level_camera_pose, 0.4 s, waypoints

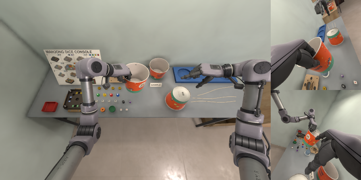R 298 464 299, -49 87 -1, -84 -46 28, 72, tips 15 -12 123, 26 105 124, 5 44 77, -11 40 68, -27 37 64. L -53 497 323, 11 99 7, -86 13 -49, 0, tips 15 -41 125, 21 -55 126, 5 -54 124, -11 -51 122, -30 -55 109. Base. Head 0 62. Camera 1596, 0 88 47, 100 0 0
R575616325451587499416454528072t500500500i500500500m500500500r500500500l500500500 L487624331511599507414513451000t500500500i500500500m500500500r500500500l500500500 B500500500 E500500

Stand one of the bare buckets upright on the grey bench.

R574616325451587499416453527072m500499498r500500499l500500496 Lt500493498i499505498m500500501r500502500l500501500 B481482500
